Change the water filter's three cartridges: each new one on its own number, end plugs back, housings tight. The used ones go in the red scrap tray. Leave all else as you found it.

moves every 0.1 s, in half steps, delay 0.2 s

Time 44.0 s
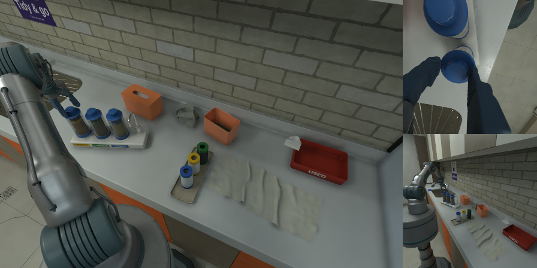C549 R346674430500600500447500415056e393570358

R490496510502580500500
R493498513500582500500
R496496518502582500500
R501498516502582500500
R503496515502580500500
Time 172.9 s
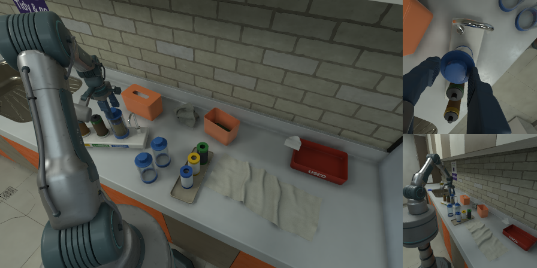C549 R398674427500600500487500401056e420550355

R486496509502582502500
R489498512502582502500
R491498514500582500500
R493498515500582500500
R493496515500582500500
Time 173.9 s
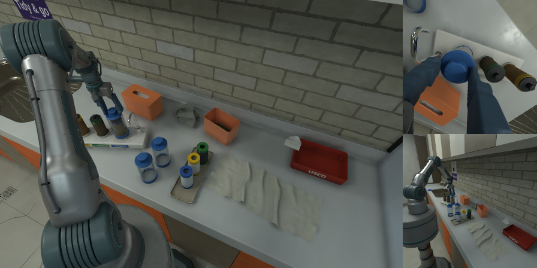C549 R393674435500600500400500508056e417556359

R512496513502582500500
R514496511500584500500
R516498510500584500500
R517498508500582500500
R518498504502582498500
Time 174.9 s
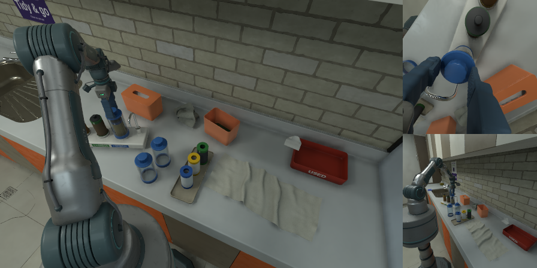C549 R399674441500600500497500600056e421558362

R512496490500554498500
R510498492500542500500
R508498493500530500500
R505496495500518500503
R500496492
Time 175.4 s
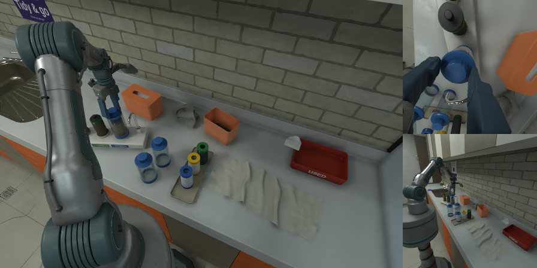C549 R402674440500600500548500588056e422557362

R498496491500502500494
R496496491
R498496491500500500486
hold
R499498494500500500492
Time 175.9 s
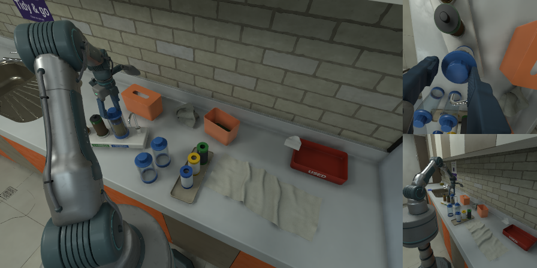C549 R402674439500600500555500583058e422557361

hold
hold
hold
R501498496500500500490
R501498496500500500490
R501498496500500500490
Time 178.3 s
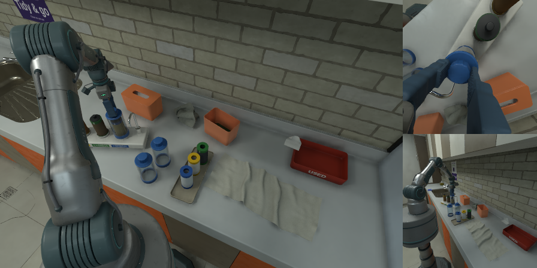C549 R398673439501600500471500596040e420557361

R492494488500436500500
R493494486500438500500
R493494486500438502500
R495494485500438502500
R497494485500438502500
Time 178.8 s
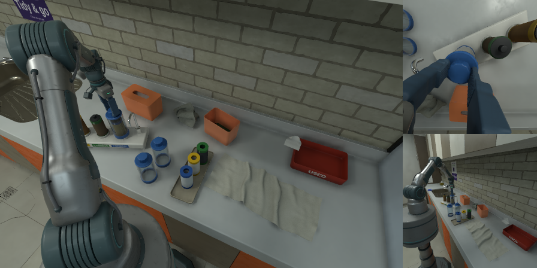C549 R395673437501600501422500563040e419556360

R497494485500438500500
R499494484498438500500
R501494484498438500500
R501494484498438500500
R503494484498438500500
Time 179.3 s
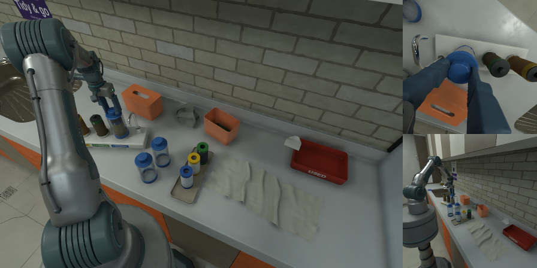C549 R394673435500600501401500513040e418555359

R505494485498438500500
R507494485498438500500
R507494485498438500500
R509492486498438500500
R509492488498438500500
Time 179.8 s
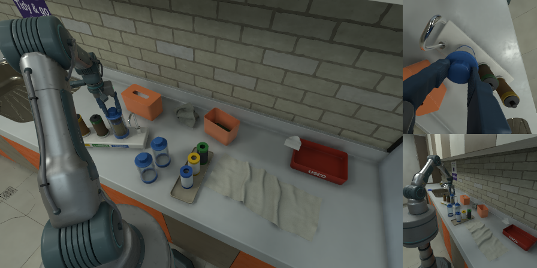C549 R395673432500600501409500459040e419553357

R511492488498444500500
R510494490500452500500
R508494493500460500500
R505496495500466498500
R503496497500474498500
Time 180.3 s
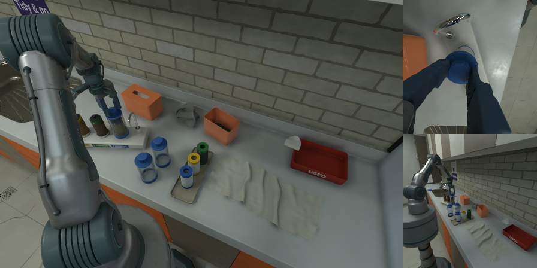C549 R396673430499600500440499420040e420551356

R503496497500482498500
R503490497
R500488498
R500488498
hold
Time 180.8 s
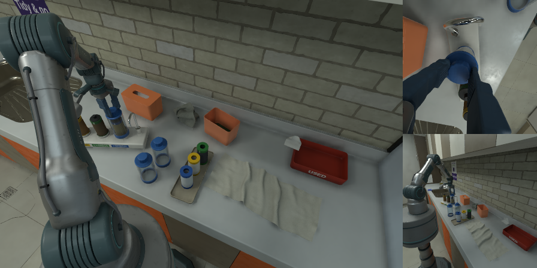C549 R397673429500600500458500409040e420551356

hold
hold
R501486496
R501474496
R501454496
R501440496
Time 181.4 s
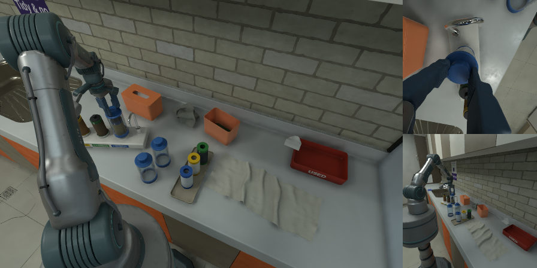C549 R397671430500600500458500409040e420551355

R499426496
R499420496
R498414498
R500414498
R500414498
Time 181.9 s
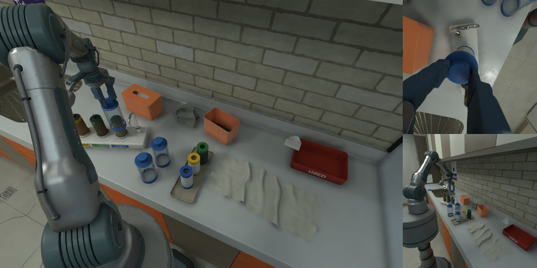C549 R397659429500600500458500409040e421545350

R504414499
R513416495500504500500
R526424491500510500500
R550446488500520500500
R570470486502530500500
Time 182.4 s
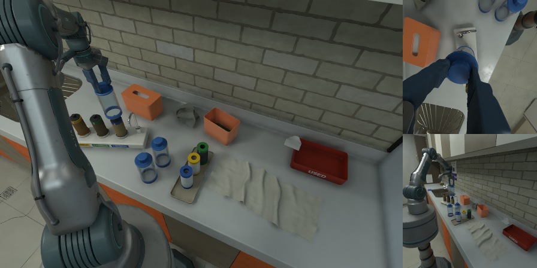C549 R398636430500600500457500410040e424539343

R585488485502536500500
R587494486500538500500
R585496487500538500500
R584498489500538498500
R584496489500538498500
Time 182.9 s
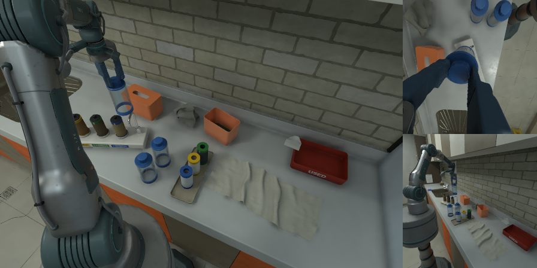C549 R415629427499600500436500423040e432534338

R585494487500538498500
R585494487500536500500
R585496487500536500500
R585496487500538500500
R586498488500538498500
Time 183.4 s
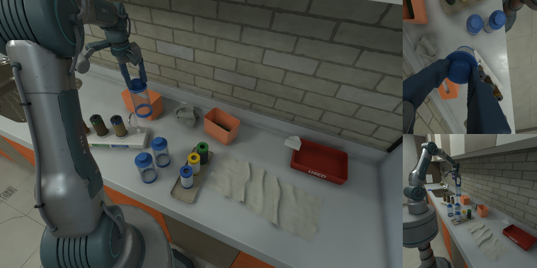C549 R436629425500600500414500448040e440532335

R586508488500538498500
R581524487500536498500
R558558488500526498500
R532586493500514498500
R509604496
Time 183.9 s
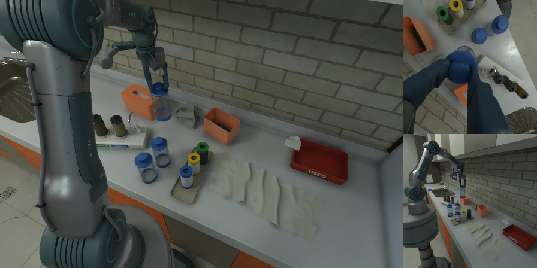C549 R457631423499600500402499479040e448531335

R500604498500502500500
R497606495
R499606496
R501604496
R501594496
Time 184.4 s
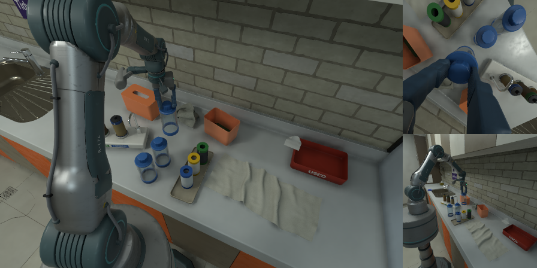C549 R461657422500600499401500486040e450538344

R501578496
R501560494
R503542495
R503528495
R503518497
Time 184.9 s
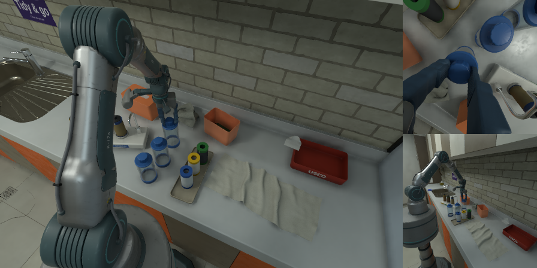C549 R461680422500600500401500486040e452548355

R501514496
R500510498
R498508498
R498504498
hold
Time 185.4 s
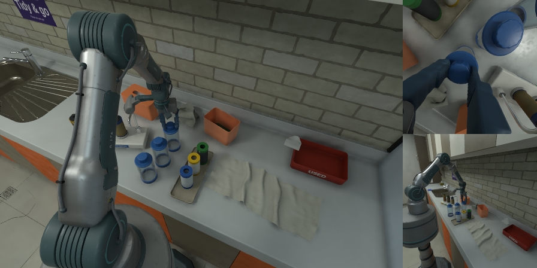C549 R461686422500600500401500486040e452551358

hold
R501500496500500500515
R501500496500500500516
R501500494
hold
hold
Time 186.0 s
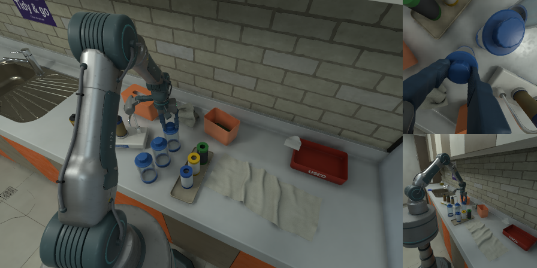C549 R461686422500600500401500486044e452551358

R499496496
R497494495
R495494497
R495494497
hold
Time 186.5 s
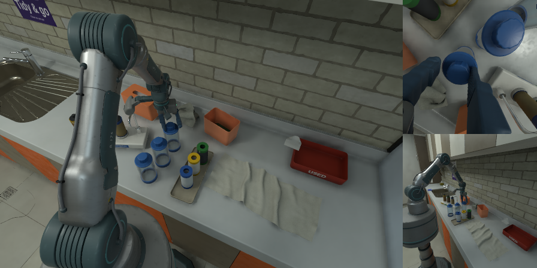C549 R461686422500600500401500486056e452551358

hold
hold
R500488498
R500476498
R500458498
R499442496
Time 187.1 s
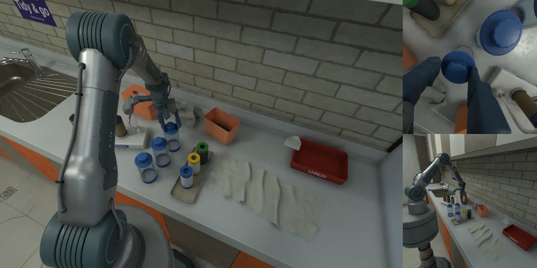C549 R460686422500600500401500486056e452550358

R494422499
R485412501500502500495
R458426507500504500500
R427450509500506500494
R403476512500508500500
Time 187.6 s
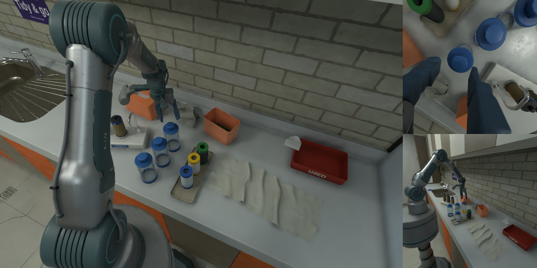C549 R459670422500600500401500486053e450543351

R395490514500508500495
R390498515500508502500
R390500517500508502495
R391498520500508502500
R391496522502508500495
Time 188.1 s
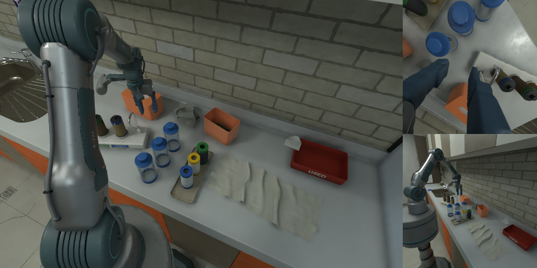C549 R436664426500600500400500493042e439542350

R391494522502508500500
R392498518502508502496
R404510516500508502500
R419526513502506502500
R449542508502504502500
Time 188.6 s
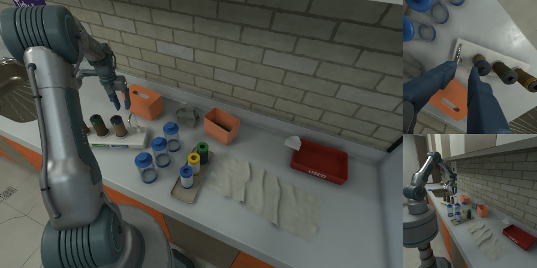C549 R408664432501600500400501500028e426547354

R477550501
R497552497
R501550496
R498538498
R498528498500500500500
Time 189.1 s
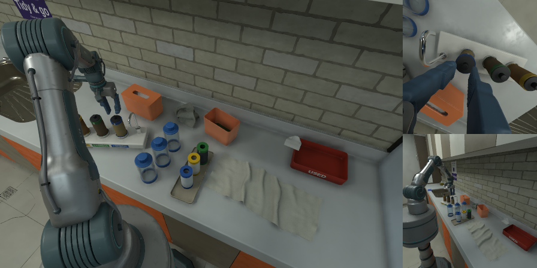C549 R396675434500600500400500504028e419555359

hold
hold
hold
R501498496
hold
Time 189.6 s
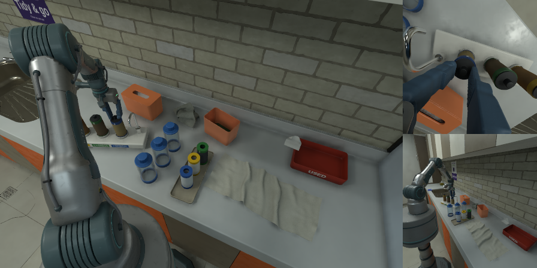C549 R396681434500600500400500504028e418558362

hold
R505498497500500500503
R509502496500500500494
R509502496
R507500495
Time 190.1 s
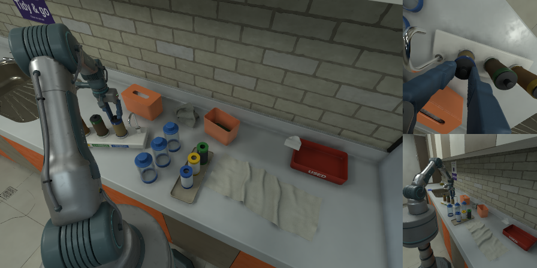C549 R396681434500600500400500504028e418559362

R503498497
hold
hold
hold
hold
R500498498500500500494
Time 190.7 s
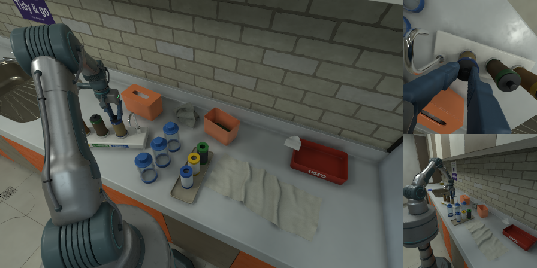C549 R397682434500600500400500504022e419559362

R500498498500500500478
hold
R501500496
hold
hold
R501500496
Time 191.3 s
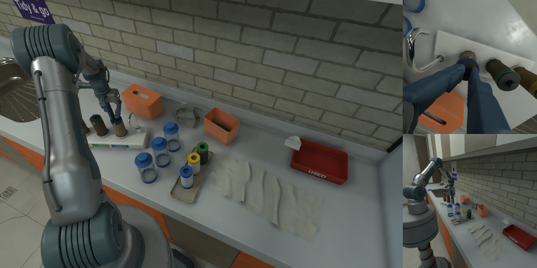C549 R397682434500600500400500504012e419559362

R501496496
R501492496
R501490496
R501484496
R501482496
hold
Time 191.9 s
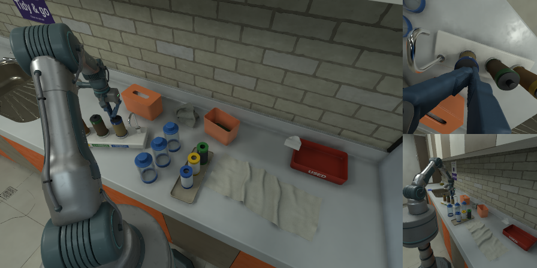C549 R397681434500600500400500504000e419558362

R500494498
hold
hold
hold
R499496496502500500520
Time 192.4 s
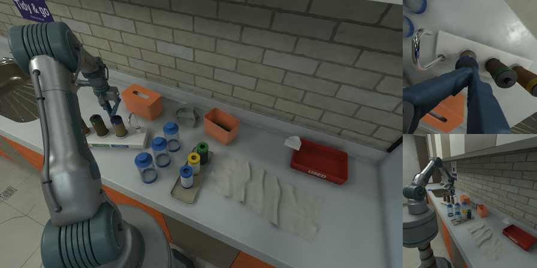C549 R397679434500600500400500504000e419557361

R498496498502500500528
R497496497
R497500497
R497504495
R499508494
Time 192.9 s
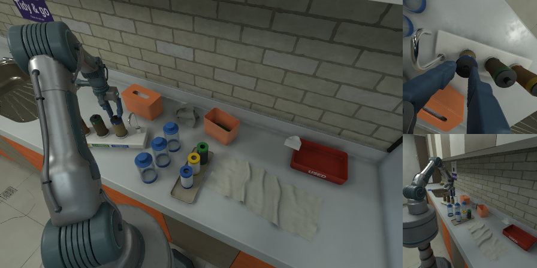C549 R397679434500600500400500504028e419557361

R501512494
R501514494500500500496
R503512497
R505508497
R505504497
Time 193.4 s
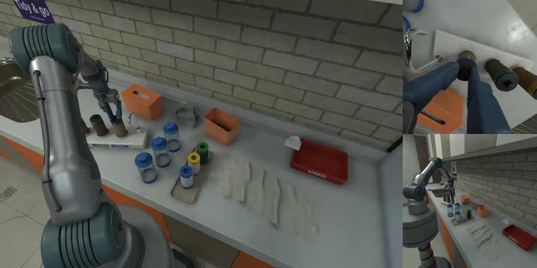C549 R397682434500600500400500504024e418558362

R505506497
R505506497
hold
hold
R503500497499500504505
R501496496500500508500
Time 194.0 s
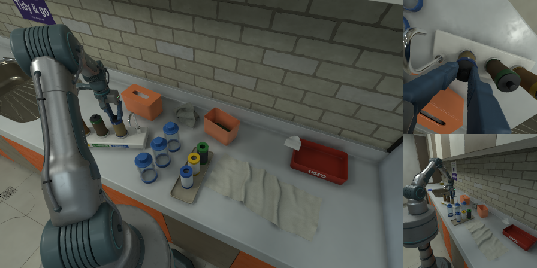C549 R397683434499600500400499504024e419559362

R501494496501500515500
R499494496502500519500
R499496496501500523497
R498498498500500520495
R501500496499500512500
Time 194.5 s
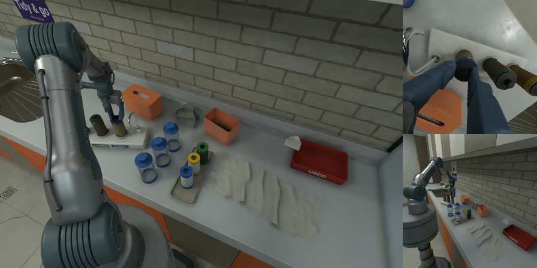C549 R397682434489599501401489503029e422558362

R501502496501500504505
hold
hold
hold
hold
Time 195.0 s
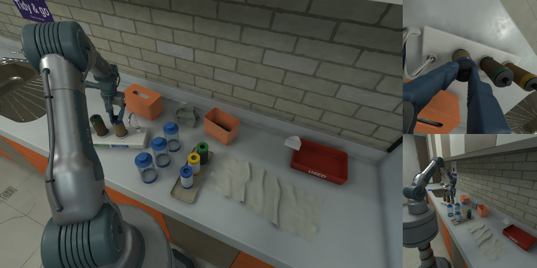C549 R397683434481598501402481503024e425557362

hold
R501500496500500500494
hold
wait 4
R501500496500500500496
hold
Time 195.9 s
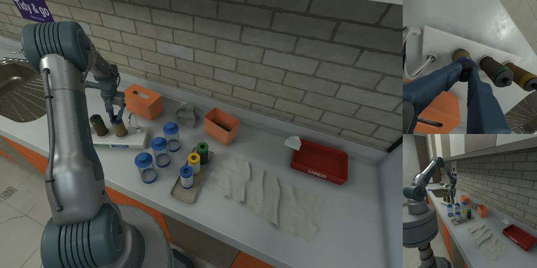C549 R397683434481598501402481503018e425557362

R501500496500500500494
hold
hold
hold
R501502496498500500490
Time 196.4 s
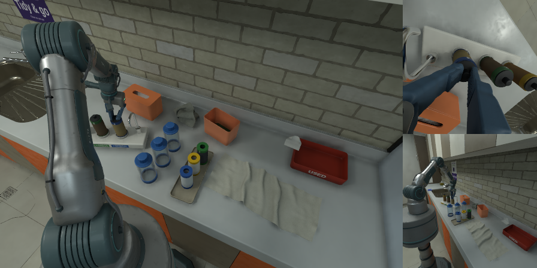C549 R397683434481598501402481503015e425557362

hold
hold
R501502496500500498500
hold
hold
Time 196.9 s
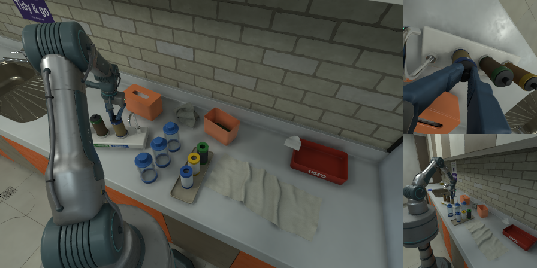C549 R397683434480598500402480503014e425557363

R501498496
R501494496
R501490496
R500486498
R501484496
R500482498
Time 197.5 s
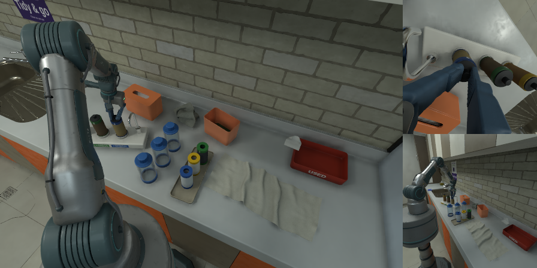C549 R397682434481598500402481503014e425557362

hold
hold
R501498496
hold
hold
R501488496
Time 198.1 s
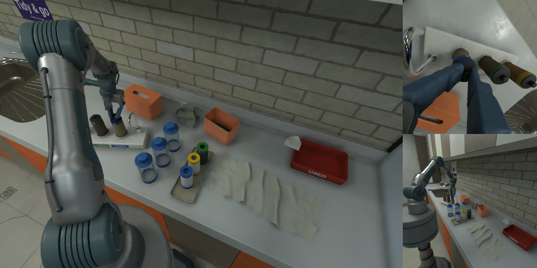C549 R397680434481598500402481503014e425556361

R501478496
R502460498
R501450494
R500450473
R497462446
R495478417
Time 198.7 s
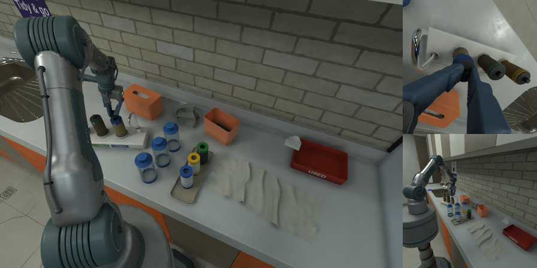C549 R397673434481598501402481503014e425553359

R495492399
R499506389
R506518395
R516544415
R526570438
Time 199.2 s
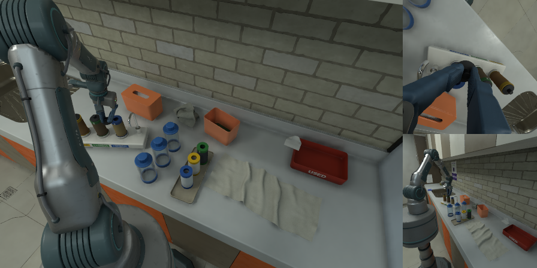C549 R396669415481598501402481503014e426541346

R534586456
R538590467
R534588475
R527588479
R515582487
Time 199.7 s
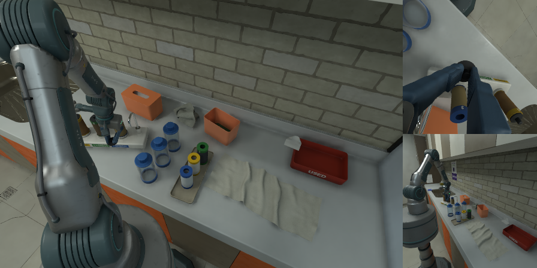C549 R402687400481598500402481503014e426543349

R508572493
R505560497
R505552497
R503540497
R503528497
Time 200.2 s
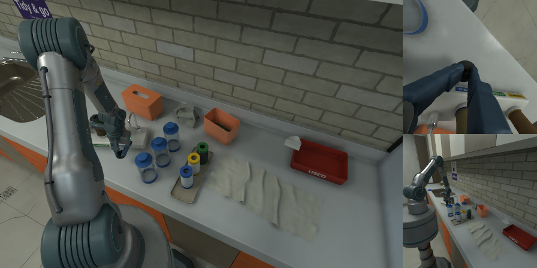C549 R406707398481598500402481503014e426556361

R501512496
hold
R500498498
hold
hold
